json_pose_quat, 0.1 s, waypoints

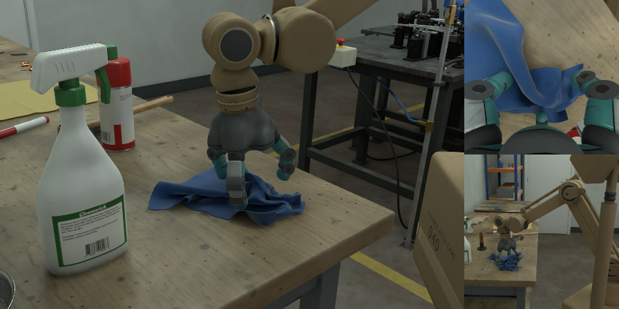R 557 173 939, -14 -5 -99, -76 65 8, 94, tips 0 -57 120, 49 29 120, -50 29 120. Camera 529 867 1273, 7 -92 -39, -100 -9 2
{"arm": {"position": [0.557, 0.173, 0.939], "rotation": [0.077, 0.421, -0.904, -0.006], "gripper": 0.094, "thumb": [0.000, -0.057, 0.120], "index": [0.049, 0.029, 0.120], "middle": [-0.050, 0.029, 0.120]}}

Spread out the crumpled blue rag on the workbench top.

{"arm": {"position": [0.557, 0.173, 0.923], "rotation": [0.076, 0.418, -0.905, -0.006], "index": [0.050, 0.028, 0.120]}}
